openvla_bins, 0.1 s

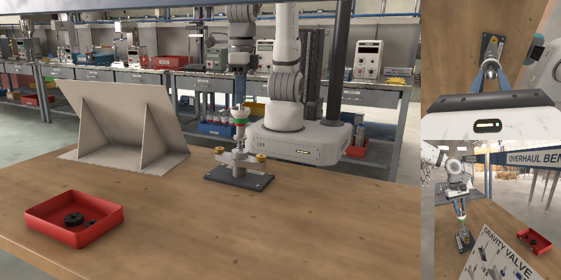R 81 -115 920, 1 95 31, 25 -31 92, 30. Base. Camera 420, -1 -95 -31

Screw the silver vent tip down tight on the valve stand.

128 128 128 127 89 115 69 128 128 128
